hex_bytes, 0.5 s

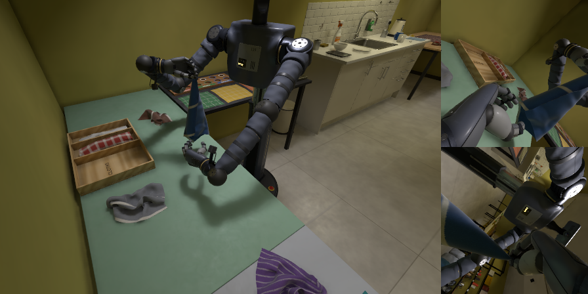R -104 324 899, 76 11 -64, 64 0 77, 0, tips 13 44 124, 20 51 126, 4 48 125, -12 47 122, -28 49 110. L -97 573 763, 5 8 100, 100 -1 -5, 38, tips 15 -20 124, 21 -73 126, 4 -73 125, -13 -74 121, -28 -76 109. Base. Camera 732, 1 61 79, 100 -2 0

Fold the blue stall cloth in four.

800800800800800800FF68008008008008008008008008008008008008008008008008008008008008009A5800800800800800800800800800800800800800800800800800800
